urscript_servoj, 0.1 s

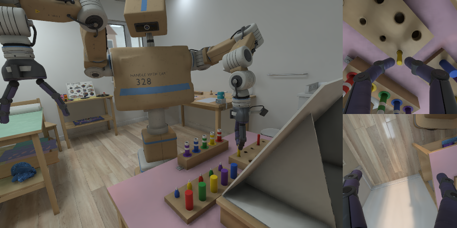R joints 127 -15 105 92 84 33 106, 398 -403 269, 0 0 -100, 0 100 0, 126, tips 0 -74 146, 0 74 147. L joints 108 20 -125 87 -61 17 -48, 443 229 81, -1 0 -100, 91 -41 -1, 16, tips 0 16 146, 0 -16 147. Torso joints 455. Base. Camera 940 -156 364, -94 25 -25, 27 96 -6
servoj([2.2141, -0.2536, 1.8355, 1.5995, 1.4624, 0.5826, 1.8433]) # right
rq_move(0) # right
set_thumb([0.000, -0.074, 0.146]) # right
set_index([0.000, 0.074, 0.147]) # right
servoj([1.8845, 0.3469, -2.1878, 1.5193, -1.0673, 0.2882, -0.8351]) # left
rq_move(223) # left
set_thumb([0.000, 0.016, 0.146]) # left
set_index([0.000, -0.016, 0.147]) # left
set_torso([0.455])
set_base([0.000, 0.000, 0.0000])

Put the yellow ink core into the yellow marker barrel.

servoj([1.8786, 0.3471, -2.1881, 1.5193, -1.0630, 0.2815, -0.8348]) # left
rq_move(241) # left
set_thumb([0.000, 0.011, 0.146]) # left
set_index([0.000, -0.011, 0.147]) # left
